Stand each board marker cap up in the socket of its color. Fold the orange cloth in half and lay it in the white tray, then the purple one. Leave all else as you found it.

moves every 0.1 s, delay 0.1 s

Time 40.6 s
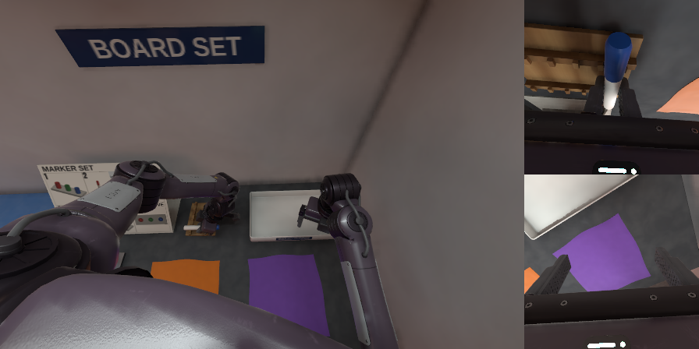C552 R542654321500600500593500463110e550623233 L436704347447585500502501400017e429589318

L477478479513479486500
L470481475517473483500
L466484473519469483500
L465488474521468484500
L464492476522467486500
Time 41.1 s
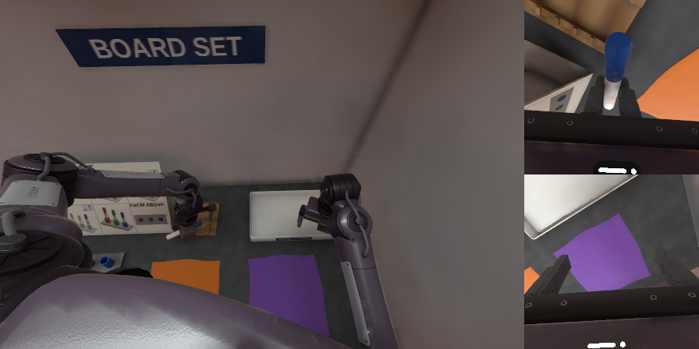C552 R542653320500600500593500463110e551623233 L422693336470595507549522415017e393572302

L462496478523467487500
L460498479525468488500
L457498479527469489500
L453496480528469490500
L452494482528472491500
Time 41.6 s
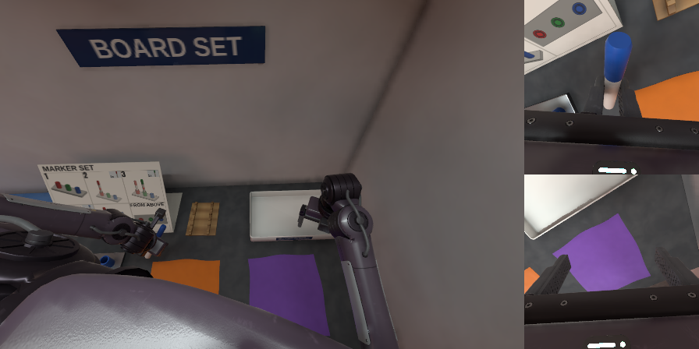C552 R542653321500600500593500463110e551623234 L400692325479591536591532473017e380557288

L454492483528476492500
L454489484529478491500
L452484484531480490500
L457482485529484491500e506533497
L468483487524488492500
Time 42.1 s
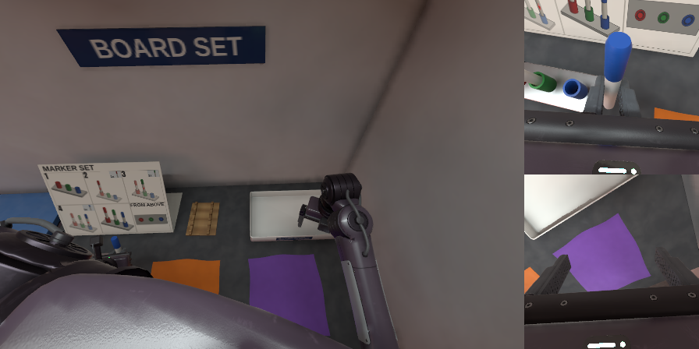C552 R542654321500600500593500463110e551623234 L374686317471568568595512528017e381567286

L481488492516493495500
L492494495507497498500
hold
hold
hold
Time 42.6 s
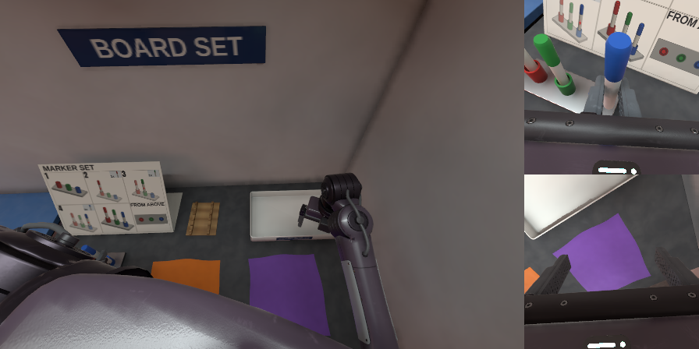C552 R543653321500600500593500463110e551623234 L367681315469556577592499538017e383572285

L491501503
L482502506
L483501505
L489500503
L496503501
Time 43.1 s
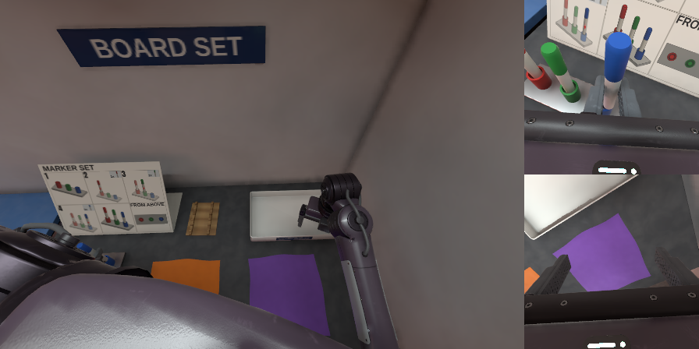C552 R542653321500600500593500463110e551623234 L362682317469556577593499538017e382572285

L500507499
L502513498
L502517499
L502521499
L502521498
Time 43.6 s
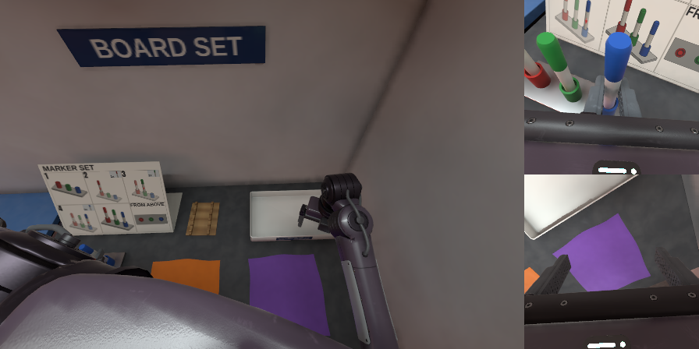C552 R542653321500600500593500463110e551623234 L360688318469556577593500538017e384577284

L502513498
hold
L502501499500500500500
hold
hold
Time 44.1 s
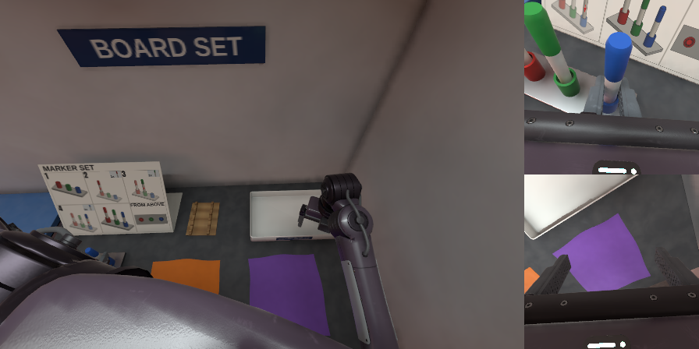C552 R542654321500600500593500463110e551623234 L360694318468555577592500538017e386583283

L502501499500500500523
hold
hold
hold
hold
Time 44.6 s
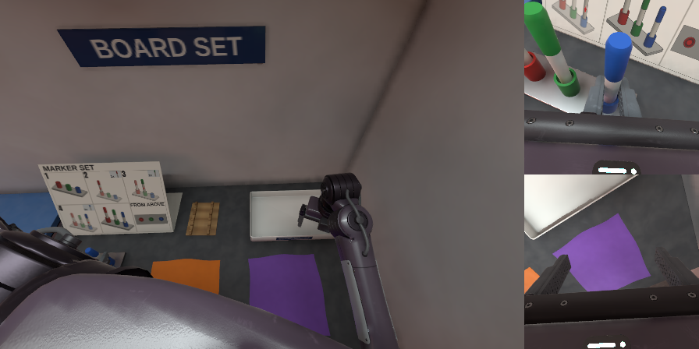C552 R542653321500600500593500463110e551623234 L361694317468555577592500538028e386583283

hold
hold
hold
L500498498
hold
L499498498
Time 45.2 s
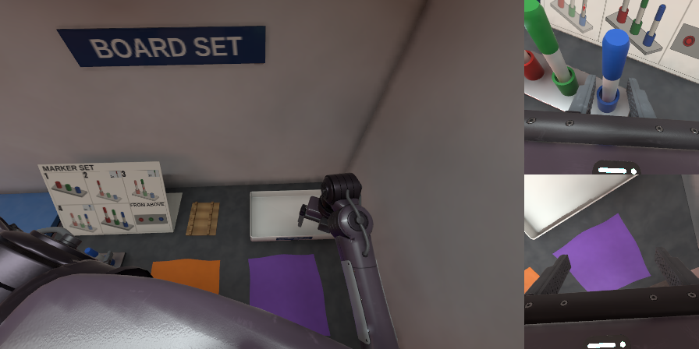C552 R542653321500600500593500463110e551623234 L361694317468555577592500538040e386583283

hold
hold
hold
R500501498500502500460
R500502497500504501460
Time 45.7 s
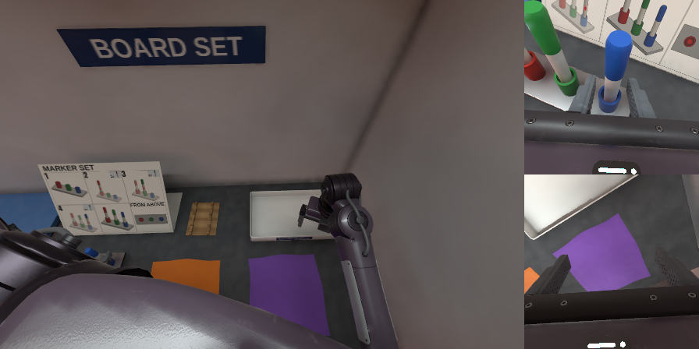C552 R542654321500600500592500462110e551623234 L360694317468555577592500538040e386583283

R500503497501506501460
R500504496501508501500
R500505495501510501460
R500506495501512502460 L502499497
R500506494501513502466 L506497486
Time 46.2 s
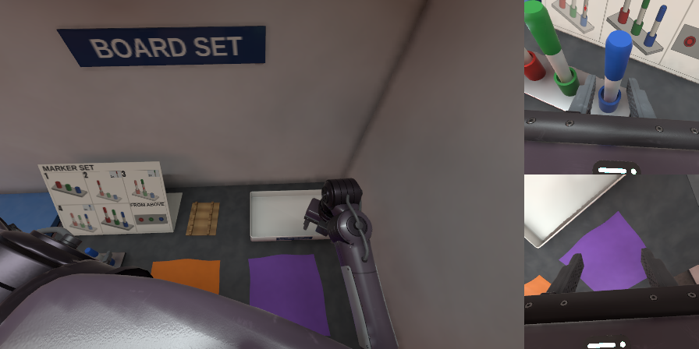C552 R542656320498600501586502449067e551623232 L360694317468555577592500538040e386583283

R500507494501514502500 L513496474e502504499
R500507493500514501500 L527501473499500500500
R500506494500515501500 L542510478498500500500
R501506494501515502500 L551515482496499500500
R501507494501515502500 L556516485495499501500
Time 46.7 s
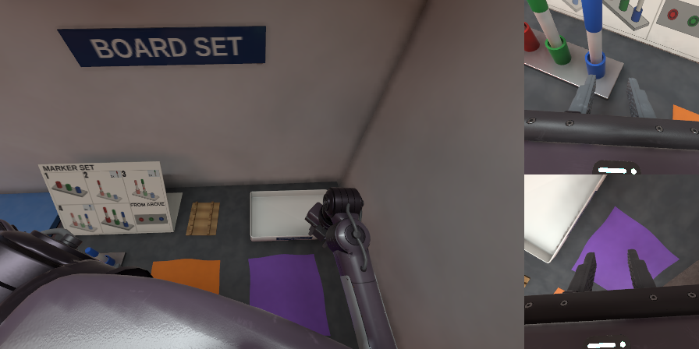C552 R542660317495600503566505425040e552624227 L378697305468558575592501539040e389589281

R501507493500515501500 L559515487494501502500e516519504
R500506493500515501500 L561513489493501502500e517519506
R500506493500515501500 L561511492492502502500e516517507
R500506492500515501500 L561509494491503503500e516515507
R501506492500515501500 L563506497489505504500e517512509
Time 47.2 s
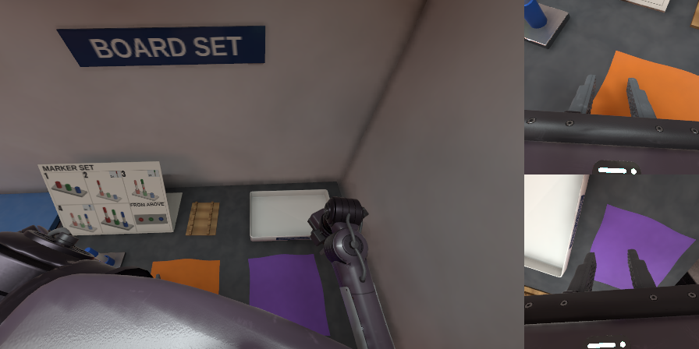C552 R542664314494600505542507409040e552625222 L410704300467567566593511535040e398599284

R501507492500515501500 L565504498488506504500e518510512
R501508492500516501500 L565502500487508505500e517509513
R500508492500516500500 L565500501485510505500e513506512
R500509491499515500500 L564497502484513505500e508502508
R500509490499515500500 L564494503483516505500e504502501
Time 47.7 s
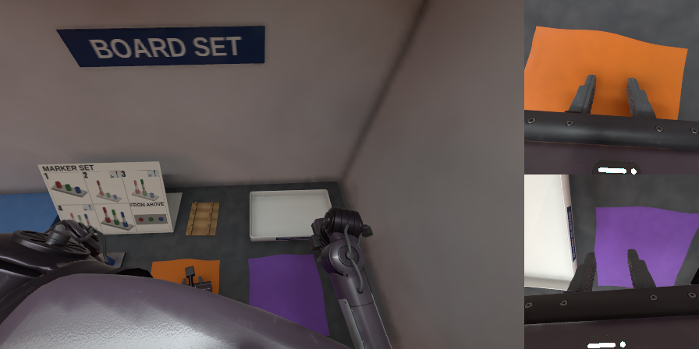C552 R541669310495600505513506401040e553625218 L446706300470580552595527513040e406603290

R500510490499514500500 L564491505482519505500
R501511490499514500500 L561489507481522504500
R502513489499514500500 L556486510481526504500
R501514488499513499500 L551484512482529504500
R500515488499513499500 L546483514482533503500
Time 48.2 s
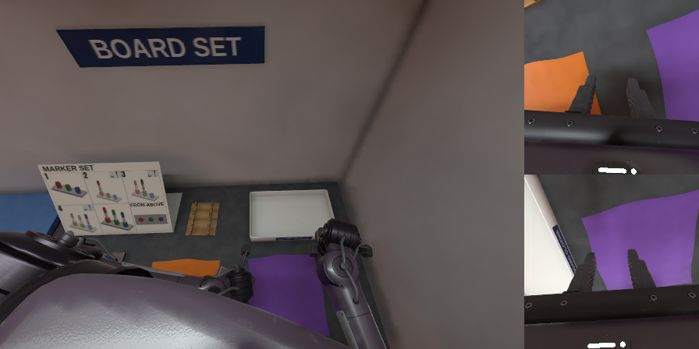C552 R542676304497600504486504401040e554625214 L479699305481593532586532460040e408610279

R501517489499513499500 L540484516482537503500
R501519489499512499500 L531486516484539502500
R500519489498510499500 L524488515486540501500
R500517490498508499500 L517491513488542501500
R501515491499506499500 L512493511490542500500
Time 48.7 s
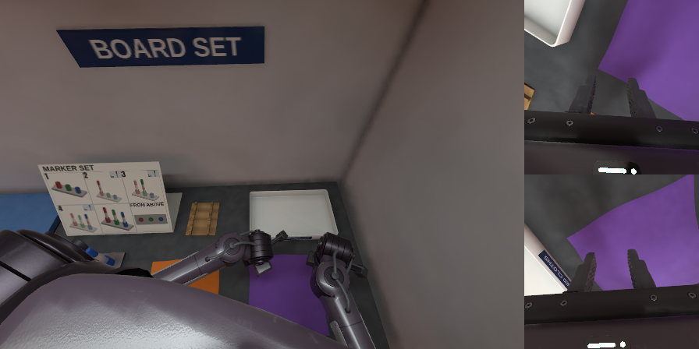C552 R542686299499600502466501406040e552625211 L495693313494599513531514406040e424621261

R501513492499505500500 L507496508491542500500
R500511493499504500500 L503500505492541500500
R499508495500503499500 L500502502494535499500
R499506496500502499500 L499501501496526499500
R500504497 L499501500497516499500
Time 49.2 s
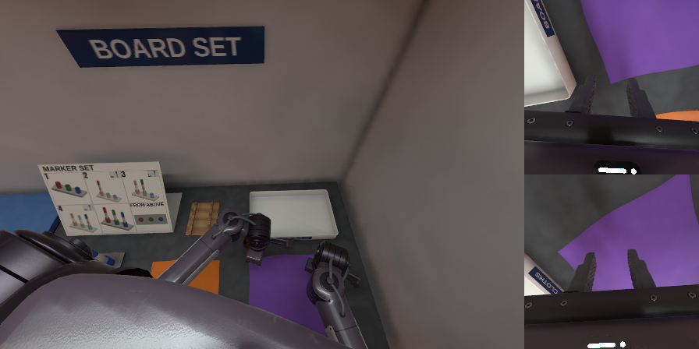C552 R541692296500600500459501409040e550625210 L496692316500600502468501405040e435624259

L500500500499506500500
hold
hold
L500499499500500500500
hold
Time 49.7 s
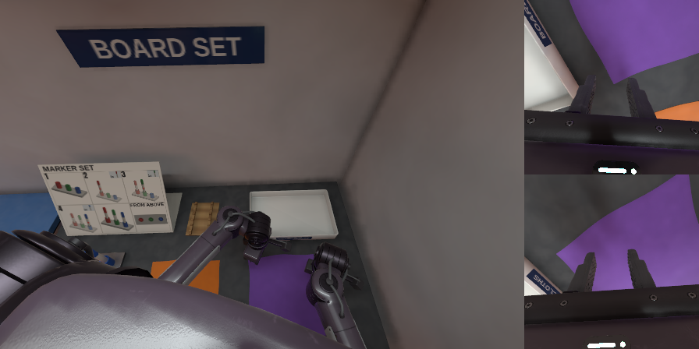C552 R542692296500600500459500409040e550625209 L496692316500600500459500409040e437624260

hold
hold
R500499498
hold
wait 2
B498503504
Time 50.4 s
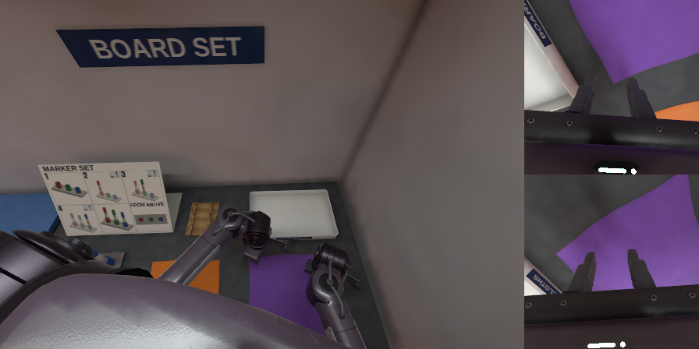C552 R542692296500600500459500409040e550625209 L496692316500600500459500409040e437624260

B493511514
B485522527
B478532539
B471541550
B467546557
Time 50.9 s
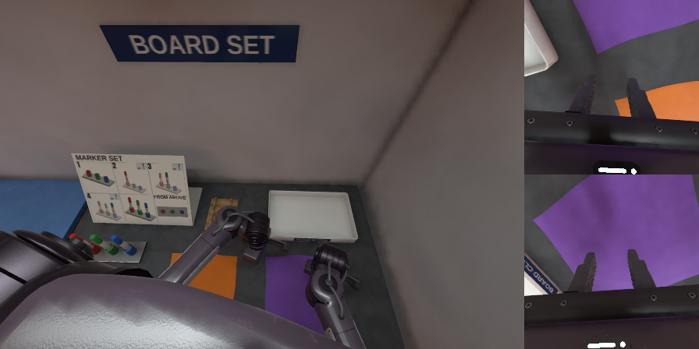C552 R540692295500600500459500409040e548624208 L494692316499600500459499409040e435624259

B465549561
B465549562
B466548560
B469543555
B474537546
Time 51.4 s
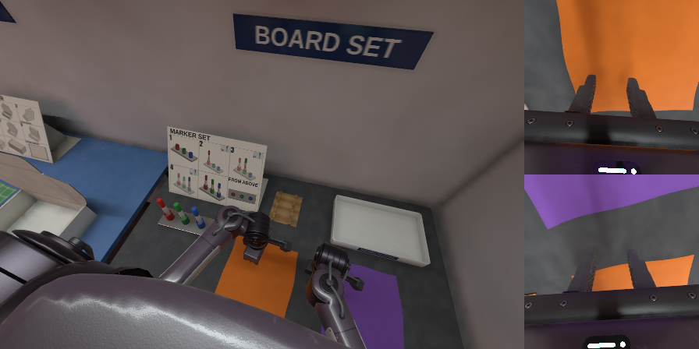C552 R542692295501600500459500409040e551625209 L497692316500600500459500409040e439624260

B480529536
L503500499 B487519524
B494508510
hold
hold
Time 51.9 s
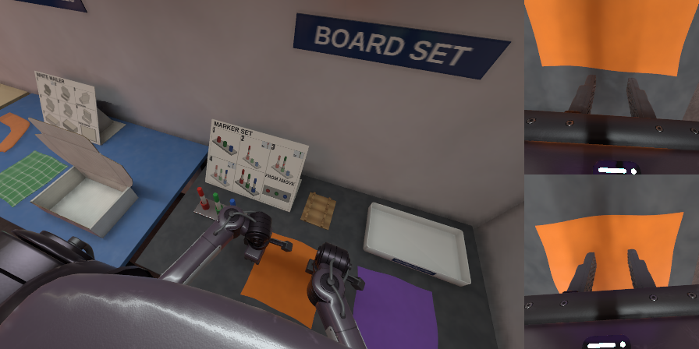C552 R543692296501600500459501409040e551625209 L497693316500600500459500409040e439624261

hold
R497499499500500500500
hold
hold
hold
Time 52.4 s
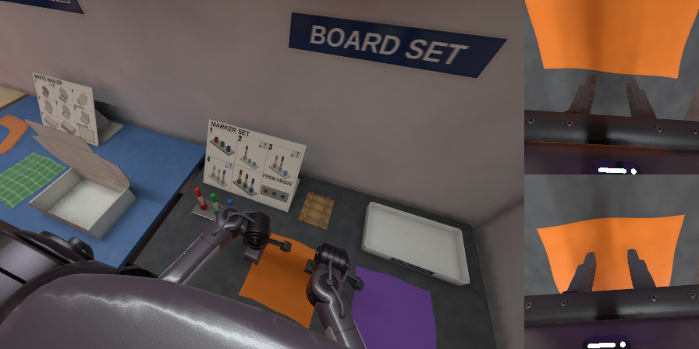C552 R542692296500600500459500409040e550625209 L496693316500600500459500409040e438624260

hold
hold
R504509498 L501509498
R506519497 L501519497500499500500
R507526496500499500500 L501526497
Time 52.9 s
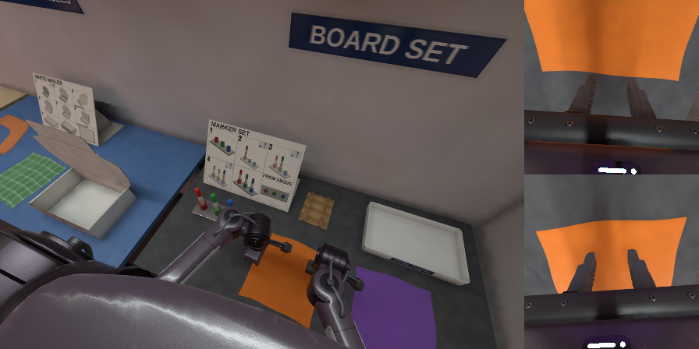C552 R543697295500600500459500409040e547624209 L496697316500600500459499409040e434623264

R508528496 L502529498501499500500
R507525496500499500500 L501525498
R504519498 L501517499
R502515499 L501513499
R501513499 L500512498
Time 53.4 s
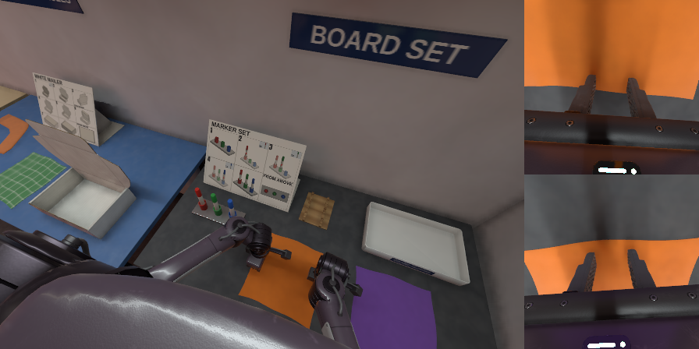C552 R546709294500600500460500408040e541624211 L497709315499600500460500408040e431622271

R500507499 L499507498
hold
hold
R500502499500500500490 L500501499500500500490
R500502499500500500490 L500501499500500500490
R500502499500500500490 L500501499500500500490
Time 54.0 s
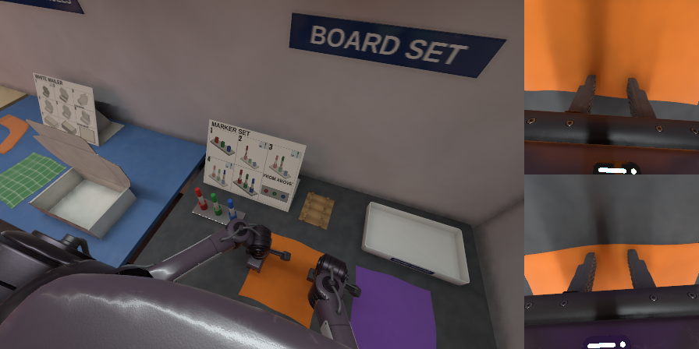C552 R546711295500600500460500408040e541624212 L497711316500600501460500408040e431622272

hold
R500502499500500500490 L500501499500500500490
R500502499500500500490 L500501499500500500490
R500502499500500500490 L500501499500500500490
R500502499500500500490 L500501499500500500490
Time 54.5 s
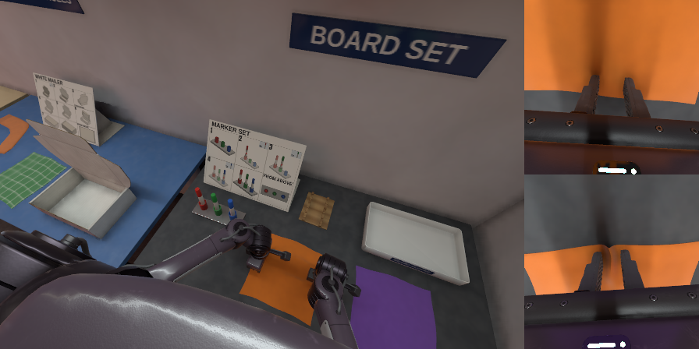C552 R546711295500600500460500408014e541624212 L497711316500600501460500408031e431622272

R500502499500500500493
R500502498500500501493 L500501499500500500490
L499501499500500500490
R501502498500500500500 L499501499500500500490
L500501499500500500494
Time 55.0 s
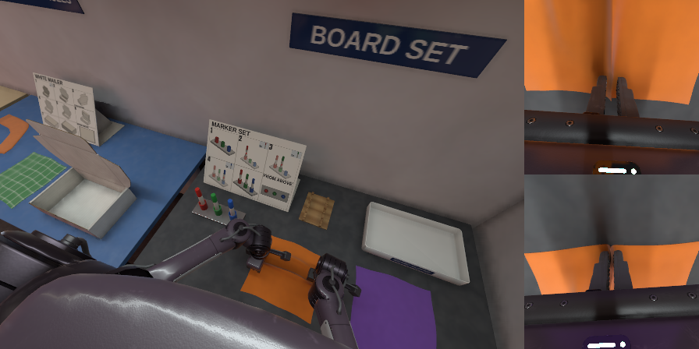C552 R546711295500600500460500408005e541624212 L497711316500600501460500408013e431622272

L500501499500500500494
hold
hold
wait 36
R500488498 L499488499
R500474498 L500474498
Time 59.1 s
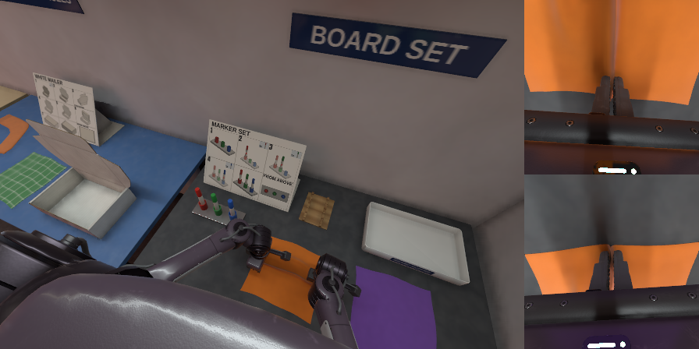C552 R546709294500600500460500408004e541624211 L497709315500600500460500408004e431622271

R499462499500500500495 L501461498500500500495
R500457499 L500454499
R505456504501499500500 L504453502500499500500
R511458511502498500500 L510457505501497500500
R520464521503496499500 L517465511503495500500
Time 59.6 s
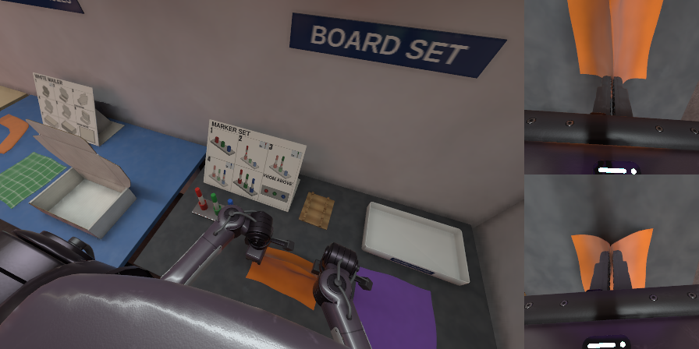C552 R548686297500600502462502408002e553625209 L499686317501600501462502407003e444625257

R529472530504494499500 L524473517505494500500
R534479535505493498500 L529478522506493499500
R534483535506492498500 L530482522506493498500
R528486529505493499500 L525486518505494498500
R521490521504495499500 L519490513504495498500
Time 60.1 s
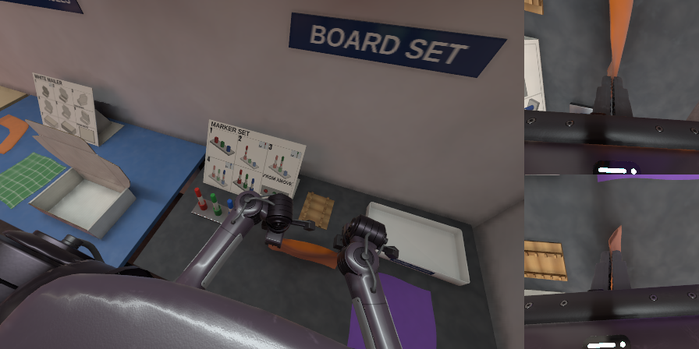C552 R563676313502599510473510404002e554625218 L512675326502599510473510404003e451625262

R511494510 L510494506
L503497500501499500500
R499499499501500499500
hold
hold
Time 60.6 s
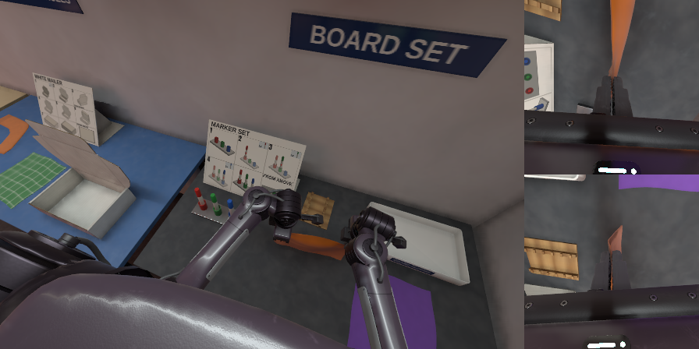C552 R567674317503599513476513404002e554625222 L516673329502599513476513404003e453624267

hold
hold
R500499499 L500500500
L500501500
hold
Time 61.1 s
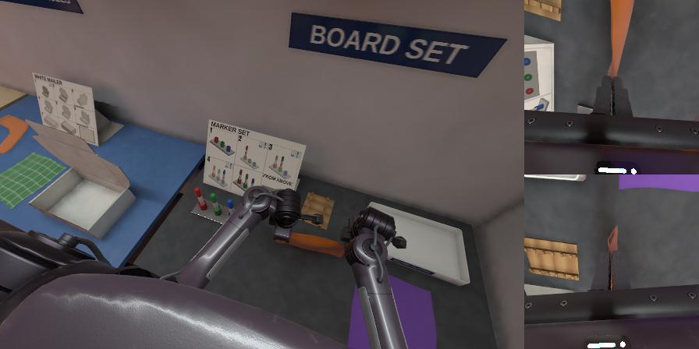C552 R567674317503599513476513404002e554625222 L516674329502599513476513404003e452624268

hold
hold
hold
B501498499
B502490495
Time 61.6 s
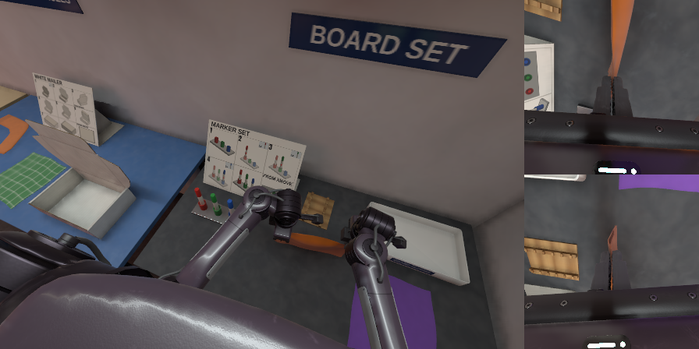C552 R568674317503599513476513404002e554625222 L517674329502599513476513404003e452624268

B505478488
B508466482
L506499498 B510457477
B511449473
B512444471
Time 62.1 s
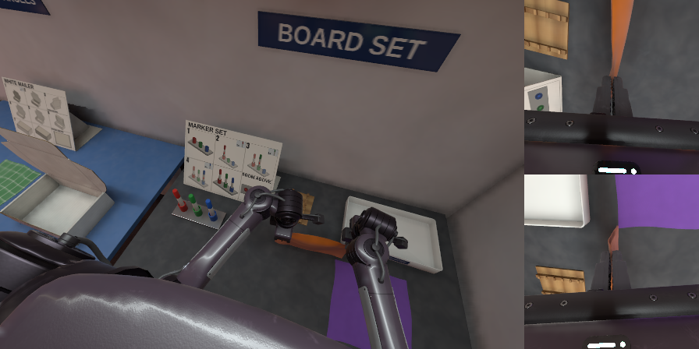C552 R569674317503599513476513404002e554625221 L517674329502599513476513404003e453624268

B512443470
B512444470
B511448472
B510455476
B508464480
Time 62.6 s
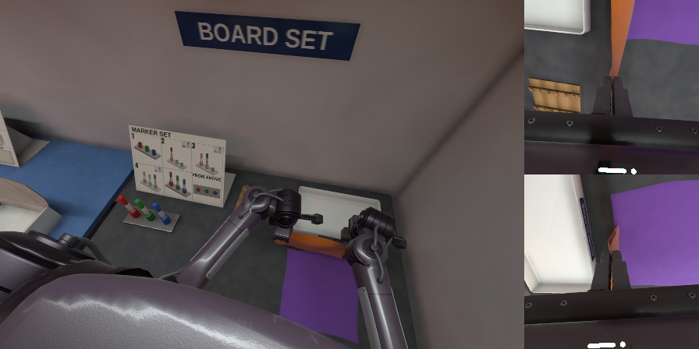C552 R567674317502599513476513404002e552625222 L516674329502599513476513404003e451624268

L496499500500500499500 B506474485
B503485492
hold
hold
hold
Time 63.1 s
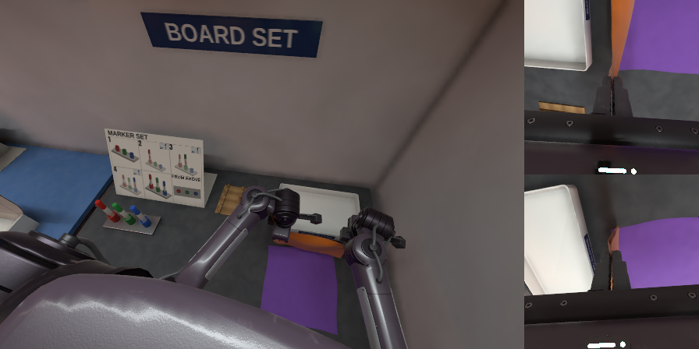C552 R567674317503599513476513404002e554625222 L516674329503599513477513404003e452624267

hold
L503500499
hold
hold
hold
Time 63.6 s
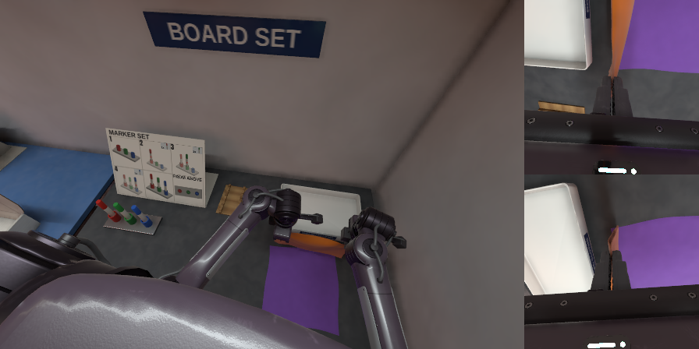C552 R567674317503599513476513404002e553625222 L516674329502599513477513404003e452624268

hold
hold
hold
hold
hold
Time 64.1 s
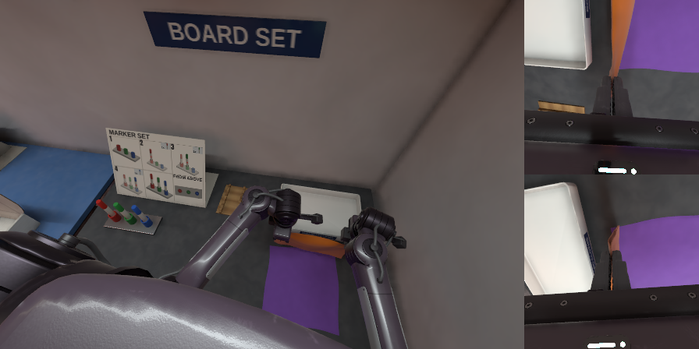C552 R567674317503599513476513404002e554625222 L516674329503599513477513404003e452624268

R510494508501499500500 L510495507501499500500
R520489520502497499500 L520490516503497499500
R526488535504496499500 L526488530505497498500
R527490547507497499500 L527490542507497498500
R523492555508498498500 L522493552508498498500
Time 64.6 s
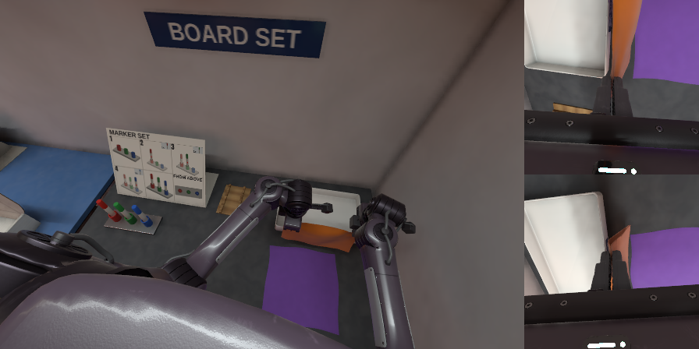C552 R577670329503598517481518404002e554624231 L525670340503598518480518404003e456622277

R517495559509499498500 L517496557508499498500
R513498560509500498500 L512498560508500498500
R511501559509500498500 L510500560509500497500
R510507554509500498500 L509507553508500497500
R508515546508500498500 L508515545507500498500
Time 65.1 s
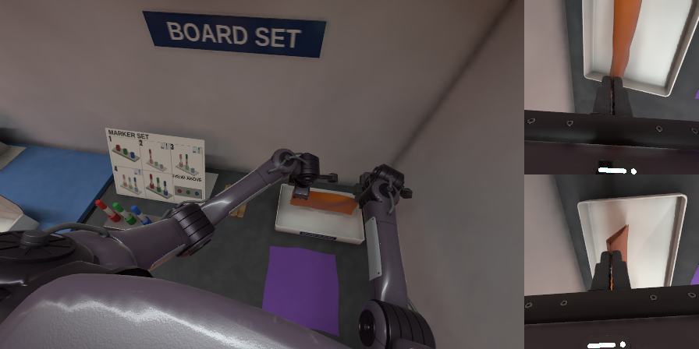C552 R586671363506594533483533407002e555611259 L535671373506594533483534407003e460607304

R505521534506500498500 L506521532506500499500
R504525523505500499500 L504524522506500499500
R501525506504500500500e517484514 L502525505
R497523487e508505495 L498525489
R496524475 L496525477501501500500
